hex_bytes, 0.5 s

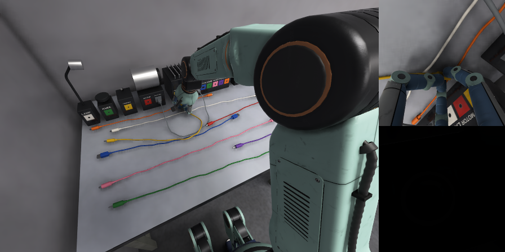R -31 450 524, -20 91 36, -45 -41 80, 4, tips 0 -5 132, 11 5 147, -12 6 148. Base. Camera 466, 0 75 67, 100 0 0

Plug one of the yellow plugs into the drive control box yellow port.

7FF7F5810800800800EA98008008008DF82E84871D840849800800800
